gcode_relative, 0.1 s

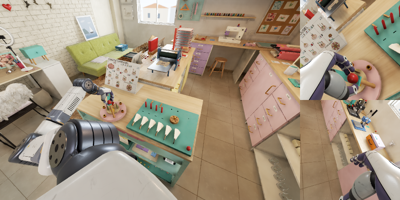R 514 -137 423, 0 0 -100, 96 -29 0, 96, tips 15 -12 123, 21 106 124, 4 106 125, -13 107 122, -28 104 102. L 234 683 199, -1 0 -100, -92 -39 1, 29, tips 15 -25 124, 24 -69 125, 6 -69 125, -10 -40 63, -21 -39 58. Head 51 42. Camera 102 65 719, 47 58 -67, 77 -63 0

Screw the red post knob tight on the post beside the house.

T2 G91 G1 X0.1 Y-0.4 Z0.3 A0.1 B0.1 C11.4 S28.6
